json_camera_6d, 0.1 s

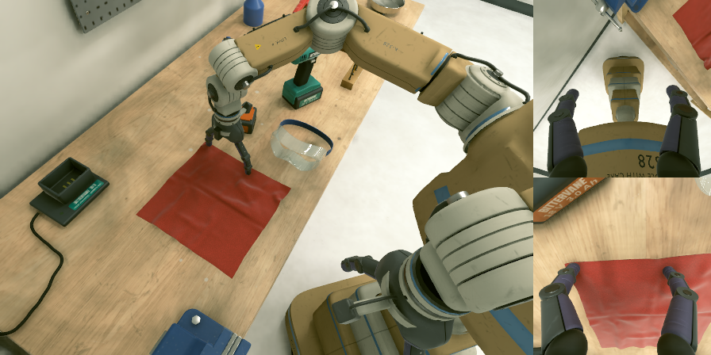R -103 -57 873, -9 56 82, 78 55 -30, 125, tips 0 -71 145, 0 70 147. L 135 182 415, -8 56 82, -27 -81 53, 126, tips 0 75 146, 0 -74 147. Camera 709, 9 -56 -82
{"right": {"position": [-0.103, -0.057, 0.873], "rotation": [0.622, -0.616, 0.484, 0.778, 0.553, -0.297], "gripper": 0.125, "thumb": [0.000, -0.071, 0.145], "index": [0.000, 0.070, 0.147]}, "left": {"position": [0.135, 0.182, 0.415], "rotation": [-0.959, 0.179, -0.221, -0.272, -0.807, 0.525], "gripper": 0.126, "thumb": [0.000, 0.075, 0.146], "index": [0.000, -0.074, 0.147]}}

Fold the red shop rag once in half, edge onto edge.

{"right": {"position": [-0.106, -0.058, 0.876], "rotation": [0.621, -0.616, 0.484, 0.779, 0.555, -0.293], "gripper": 0.126, "thumb": [0.000, -0.077, 0.144], "index": [0.000, 0.076, 0.146]}, "left": {"position": [0.135, 0.182, 0.415], "rotation": [-0.959, 0.179, -0.222, -0.272, -0.807, 0.524], "gripper": 0.126, "thumb": [0.000, 0.075, 0.146], "index": [0.000, -0.074, 0.147]}}
